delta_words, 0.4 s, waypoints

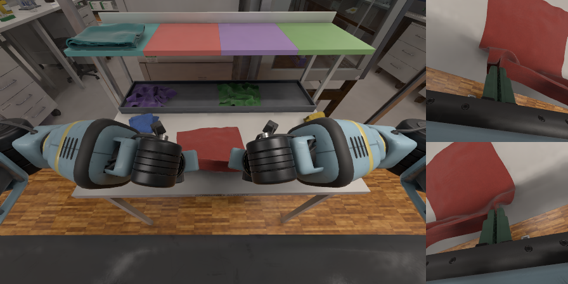R 95 399 235, 0 88 48, 98 9 -17, 3. L -92 398 231, -1 87 49, 99 -6 13, 3. Base. Head 0 52. Camera 1344, 0 78 62, 100 0 0

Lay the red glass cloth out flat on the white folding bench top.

R right 2 down 71 near 51 tipnear 3 ccw 7 tipright 4 close 1 L down 71 near 50 tipnear 3 cw 5 tipleft 2 close 1 B500500500 E500500
